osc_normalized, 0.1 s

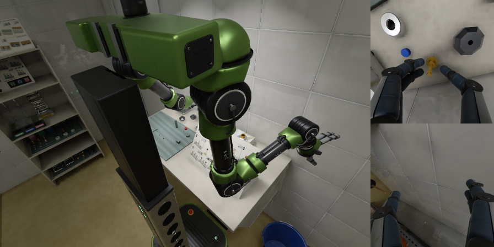R 539 -436 294, 78 -37 -50, 51 -9 86, 126, tips 0 -75 146, 12 74 147, -12 74 147. L 626 407 52, -5 -9 -100, 44 89 -10, 31, tips 0 24 145, 12 -24 147, -12 -24 146. Base. Camera -224 -472 939, 48 63 -61, 73 -67 -12

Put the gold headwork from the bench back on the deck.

[0.000, 0.000, 0.000, 0.000, 0.000, 0.000, -1.00, 0.000, 0.000, 0.000, 0.000, 0.000, 0.000, 0.000, 0.000, 0.000, 0.003, 0.005, -0.007, 0.000, 0.000, 0.000, 0.51, 0.000, 0.000, 0.000, 0.000, 0.000, 0.000, 0.000, 0.000, 0.000, 0.000, 0.000, 0.000]
